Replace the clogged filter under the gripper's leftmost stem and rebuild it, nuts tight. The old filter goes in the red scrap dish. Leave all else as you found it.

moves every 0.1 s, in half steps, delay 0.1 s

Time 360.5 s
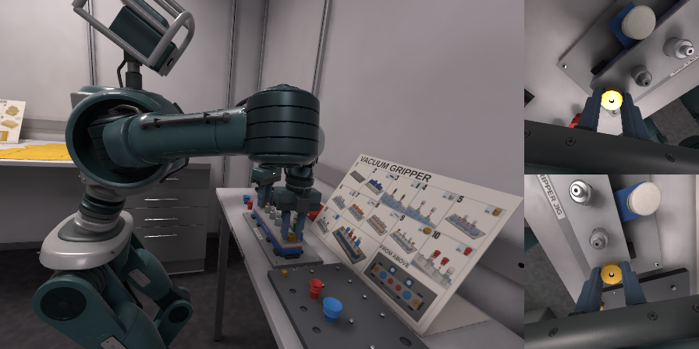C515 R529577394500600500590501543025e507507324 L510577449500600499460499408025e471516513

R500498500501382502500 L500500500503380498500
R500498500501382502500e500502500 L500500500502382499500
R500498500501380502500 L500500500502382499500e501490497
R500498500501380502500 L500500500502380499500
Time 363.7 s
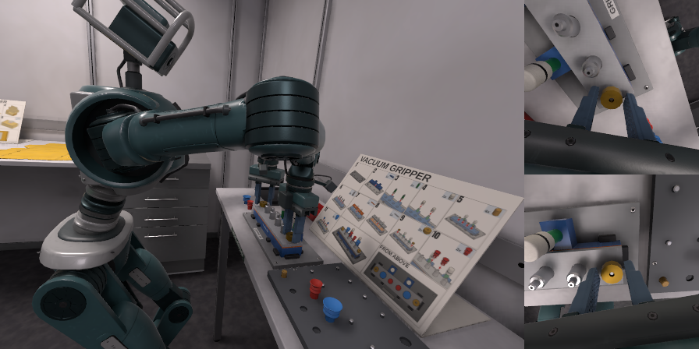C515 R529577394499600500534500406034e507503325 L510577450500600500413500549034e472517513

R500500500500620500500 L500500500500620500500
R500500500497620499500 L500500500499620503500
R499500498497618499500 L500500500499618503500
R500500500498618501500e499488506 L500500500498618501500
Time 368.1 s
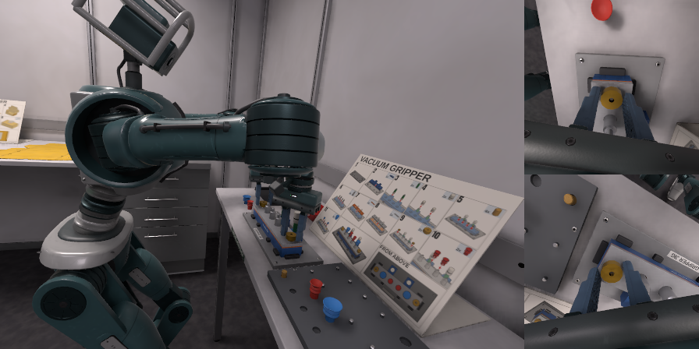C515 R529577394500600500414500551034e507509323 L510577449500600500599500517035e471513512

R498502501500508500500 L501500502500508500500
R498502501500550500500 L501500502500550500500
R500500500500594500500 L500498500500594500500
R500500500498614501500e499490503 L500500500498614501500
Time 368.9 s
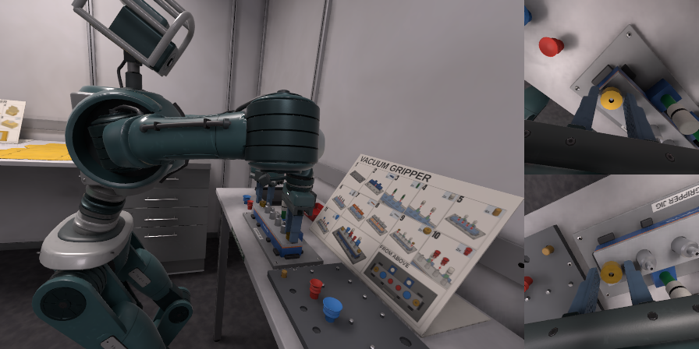C515 R528577394500600499495501600034e507508324 L510577450500600500570500428034e471514513

R500500500498618501500 L500500500501620502500
R500500500498618501500 L500500500498618501500
R500502500498620501500 L500500500498618501500
R500500500499620498500e498490501 L500500500498618501500e500498500
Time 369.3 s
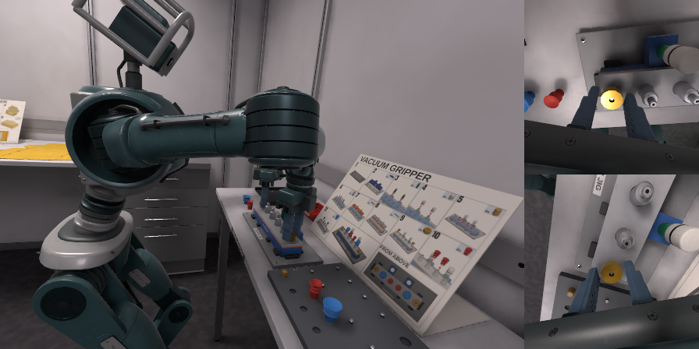C515 R528577394499600500573501568034e507507324 L510577450500600500489500401034e472516513

R500500500499618498500 L500500500500620500500
R500500500499618498500 L500500500500620500500
R500500500498620501500 L500500500499618503500
R500500500498620501500e499490503 L500500500499618503500
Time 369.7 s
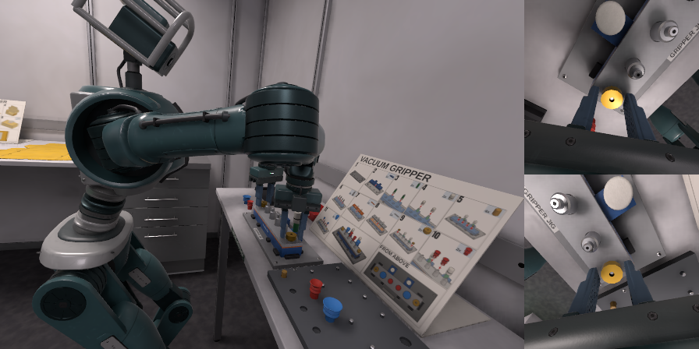C515 R528577394499600500597501476034e507505324 L510577450500600501411501454034e472516513

R500500500497618499500 L500500500498620501500
R498500501499618498500 L500500500500620500500
R500500500499618498500e498490501 L500500500500618500500
R502500499498620501500 L499500498499618503500
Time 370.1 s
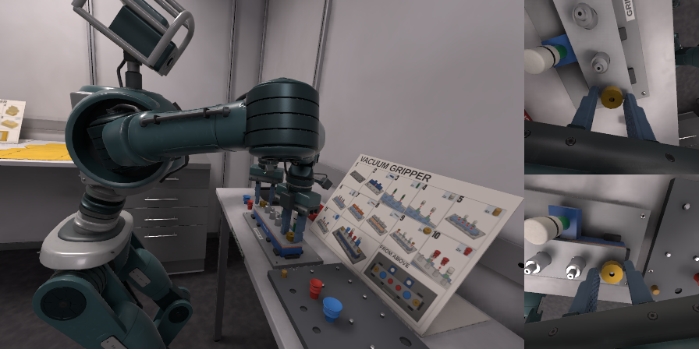C515 R528577395500600500544500410034e507503324 L510577450501600501408500539034e472517513

R500500500498620501500 L500500500499618503500
R500500500499618498500e498492501 L500500500498620501500
R500500500499618498500 L500500500498620501500
R500498500498620501500e499486506 L500500500500618500500
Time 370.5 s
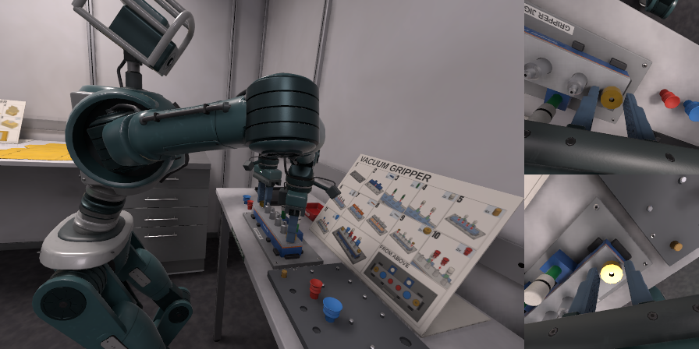C515 R529577394500600500460500408034e507502325 L510577449500600500471500596034e471518513

R500500500498620501500 L500500500500618500500
R500500500497618499500 L500500500500620500500
R498500501497610499500 L500500500501612502500
R500500500500570500500 L500500500501570502500
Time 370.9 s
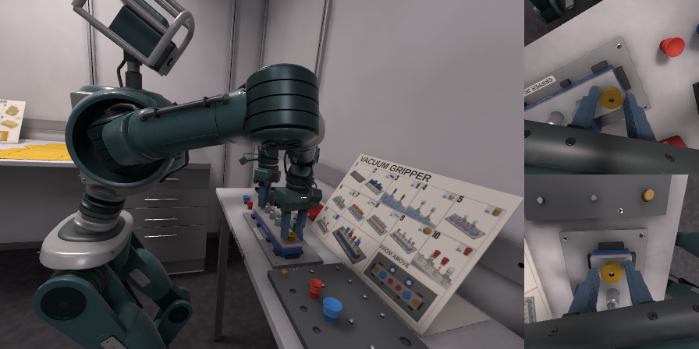C515 R528577394500600499404500472034e507500326 L510577450501600500554500584034e471518513

R500500500500528500500 L500500500500526500500
hold
R500500500
R500500500500498500483 L500500500500500500483
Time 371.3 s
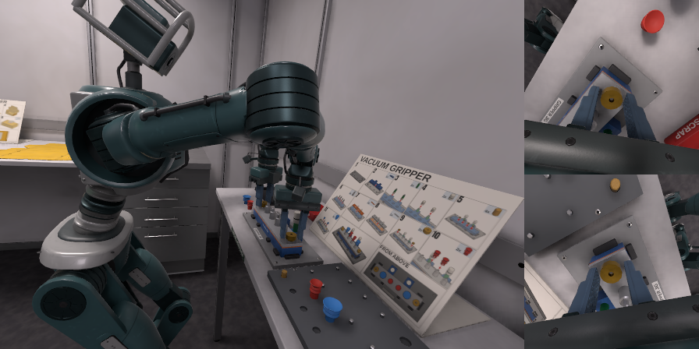C515 R528577395500600499400500494034e507499326 L510577450501600500571499571034e471519513

hold
hold
hold
hold
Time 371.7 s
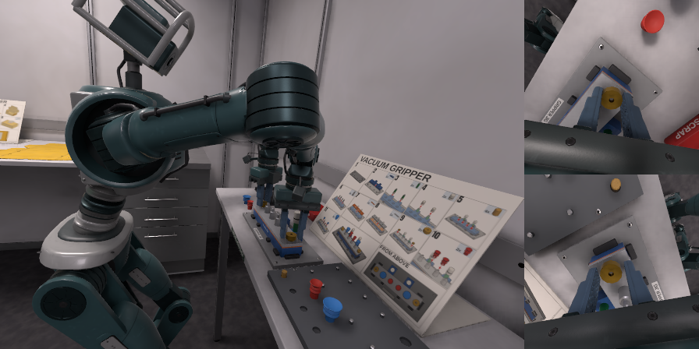C515 R528577394500600499400500493034e507499326 L509577450501600500571499571026e471519513

hold
hold
hold
R499500498500492500500 L500500500500490500500
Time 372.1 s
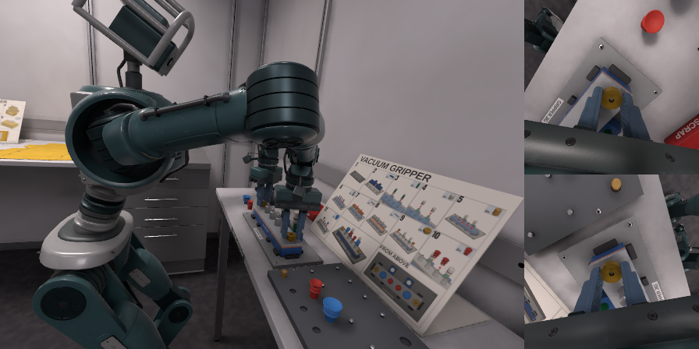C515 R529577394500600499400500493025e507500326 L509577450501600500571499571025e471519513

R500500500501452502500e499498498 L500500500500450500500e502492499
R500500500501408502500 L500500500500408500500
R500500500503386501500 L500500500500386500500
R500500500503382501500 L500500500502382499500
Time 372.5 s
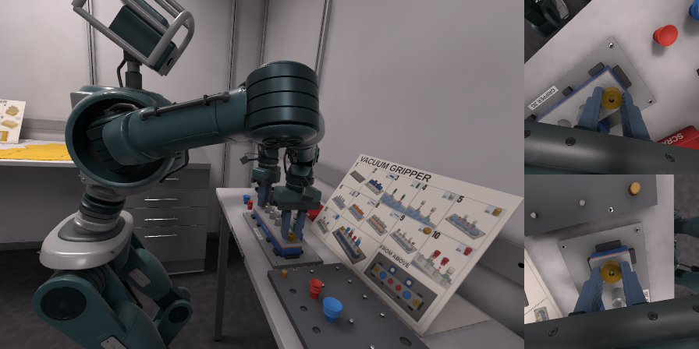C515 R528577394500600499409500460025e507500326 L509577450500600500542500591025e471518513

R500500500503380501500e499506496 L500500500502382499500
R500500500503380501500 L501500502501380497500
R500500500503380501500 L501500502502380499500
R500500500503380501500 L501500502502380499500e502494496
